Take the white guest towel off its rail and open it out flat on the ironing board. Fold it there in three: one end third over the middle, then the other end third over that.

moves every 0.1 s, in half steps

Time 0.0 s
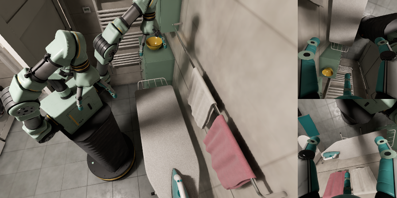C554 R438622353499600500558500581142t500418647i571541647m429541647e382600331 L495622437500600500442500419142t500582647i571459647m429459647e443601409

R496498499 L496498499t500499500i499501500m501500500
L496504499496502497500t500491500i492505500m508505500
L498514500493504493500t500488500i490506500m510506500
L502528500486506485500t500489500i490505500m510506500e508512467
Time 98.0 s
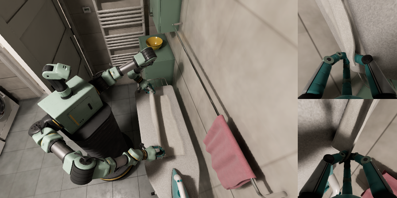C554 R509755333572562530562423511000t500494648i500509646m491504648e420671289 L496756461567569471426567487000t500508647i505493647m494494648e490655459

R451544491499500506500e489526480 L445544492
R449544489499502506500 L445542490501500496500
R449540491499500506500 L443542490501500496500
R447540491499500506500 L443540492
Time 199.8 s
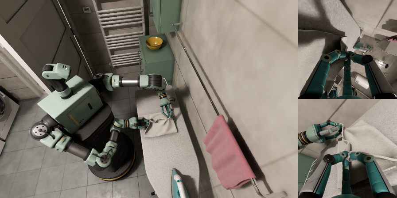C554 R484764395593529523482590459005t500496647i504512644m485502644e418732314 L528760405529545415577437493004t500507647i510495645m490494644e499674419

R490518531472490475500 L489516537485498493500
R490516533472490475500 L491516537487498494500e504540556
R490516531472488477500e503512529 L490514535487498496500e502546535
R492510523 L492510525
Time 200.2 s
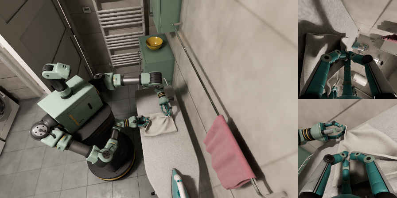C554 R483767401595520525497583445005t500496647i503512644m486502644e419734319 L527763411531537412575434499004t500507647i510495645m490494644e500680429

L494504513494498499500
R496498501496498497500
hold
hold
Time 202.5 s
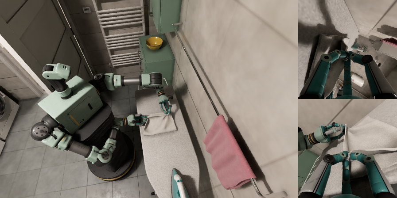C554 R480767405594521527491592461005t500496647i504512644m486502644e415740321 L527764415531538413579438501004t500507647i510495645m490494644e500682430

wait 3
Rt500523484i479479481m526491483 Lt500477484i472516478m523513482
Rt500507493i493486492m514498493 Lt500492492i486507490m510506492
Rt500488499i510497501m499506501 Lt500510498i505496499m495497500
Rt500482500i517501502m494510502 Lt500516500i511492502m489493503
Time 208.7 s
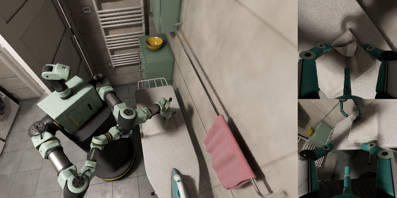C554 R448745376562542567493587451080t500452647i542524647m459524646e409689275 L522759409516595527599485496089t500553647i545474647m454474647e461675354

hold
hold
hold
L488512508
L483528515
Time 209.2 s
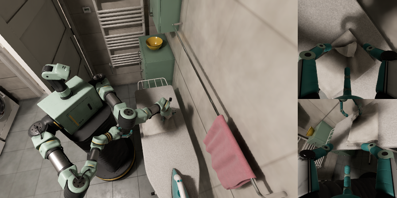C554 R448746377562542567493587451080t500452647i542524647m459524646e409689275 L522759409516595527599485496089t500553647i545474647m454474647e461676354

L482540523
L491538527
L505530531
L518520538
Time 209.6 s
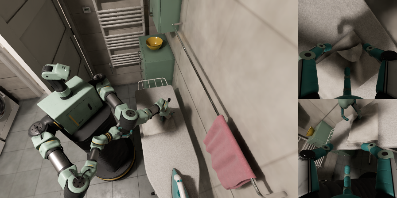C554 R448746377562542567493587451080t500452647i542524647m459524646e409689275 L521766413516595527599485496089t500553647i545474647m454474647e463680355

L529508542
L534502547
L538498551
L539498554e551504548
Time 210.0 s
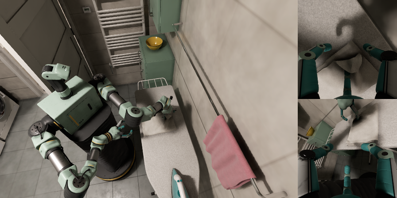C554 R448746377562542567493587451080t500452647i542524647m459524646e409689275 L526767420516595527599485496089t500553647i545474647m454474647e470681361

L541496556
L541496556
L541496556
L539496556
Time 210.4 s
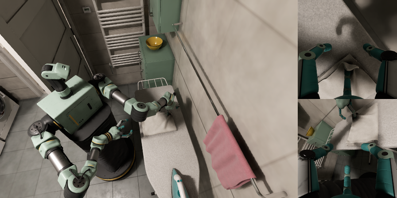C554 R448746377562542566493587451080t500452647i542524647m459524646e409689275 L533767429516595527599485496089t500553647i545474647m454474647e478682369

L541494556
L541494556
L539488554
L536482551
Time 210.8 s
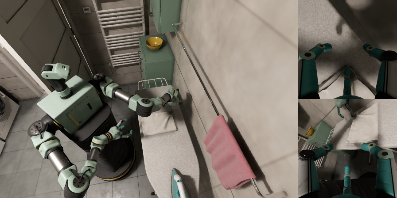C554 R448746377562542566493587451080t500452647i542524647m459524646e409689275 L540767438516595527599485496089t500553647i545474647m454474647e484683377

L528468546
L522460538
L514464527
hold
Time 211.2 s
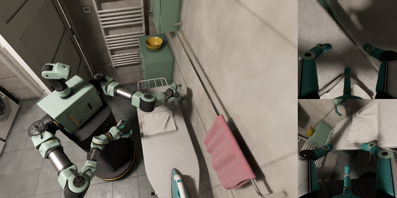C554 R449746377562542566493587451080t500452647i542524647m459524646e409689275 L545762444516595527599485496089t500553647i545474647m454474647e488680383

hold
hold
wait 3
L496496497
hold
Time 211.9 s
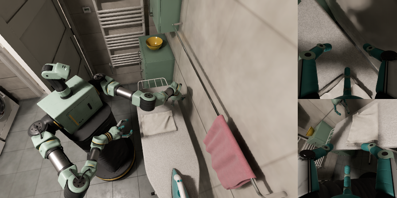C554 R449746377562542566493587451080t500452647i542524647m459524646e409689275 L545761445516595527599485496089t500553647i545474647m454474647e488680384

hold
hold
L496496499
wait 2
L488484510496498501500
L478468522489496504500
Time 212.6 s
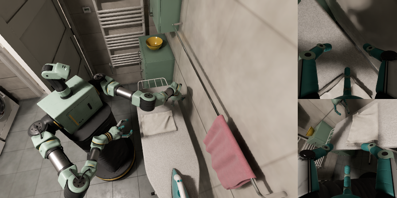C554 R448746377562542566493587451080t500452647i542524647m459524646e409689275 L545761445516595526599485496089t500553647i545474647m454474647e488680384

L462450540479494504500
L450440552472492507500
L435436560468490507500
L424436562466488506500
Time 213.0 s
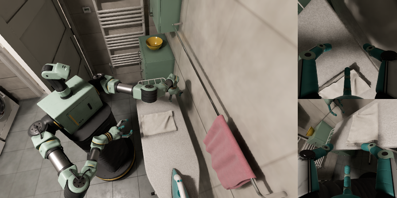C554 R448746377562542567493587451080t500452647i542524647m459524646e409689275 L538753452512598515599488502089t500553647i545474647m454474647e491667393

L414440560469486505500
L411444557471486503500
L407452555475488504500
L410458551479488502500
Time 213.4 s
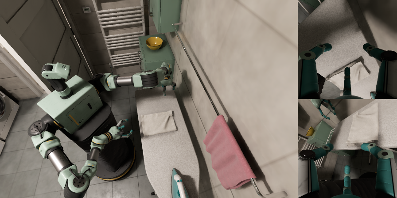C554 R448746377562542567493587451080t500452647i542524647m459524646e409689275 L525744461509600499599491511089t500553647i545474647m454474647e492652406

L420468541481490503500
L434478531486492502500
L456486517
L476492508
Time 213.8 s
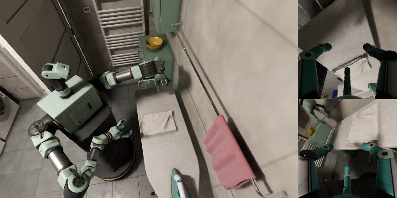C554 R448746377562542566493587451080t500452647i542524647m459524646e409689275 L514740467509599490598493516089t500553647i545474647m454474647e490644416

hold
hold
hold
hold
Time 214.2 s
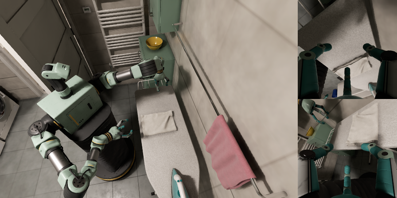C554 R449746377562542566493587451080t500452647i542524647m459524646e409689275 L513740467508599490598493517089t500553647i545474647m454474647e490644416

hold
hold
L498496500500498500500
hold
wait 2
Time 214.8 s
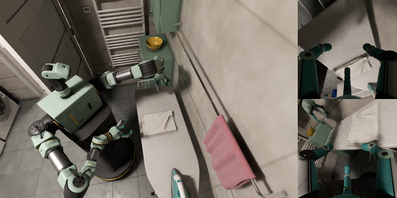C554 R448746377562542567493587451080t500452647i542524647m459524646e409689275 L513740467508599490598493517089t500553647i545474647m454474647e490644416

hold
hold
hold
L496498499
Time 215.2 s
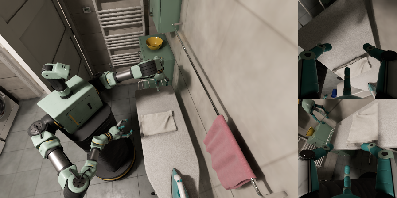C554 R448746377562542566493587451080t500452647i542524647m459524646e409689275 L513740467508599490598493518089t500553647i545474647m454474647e490644416

hold
hold
hold
hold
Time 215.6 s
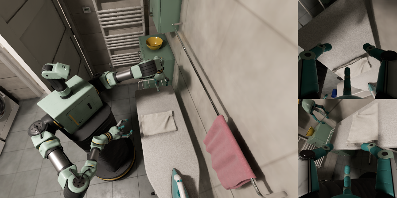C554 R448746377562542566493587451080t500452647i542524647m459524646e409689275 L513740467508599490598493518089t500553647i545474647m454474647e490644416

done
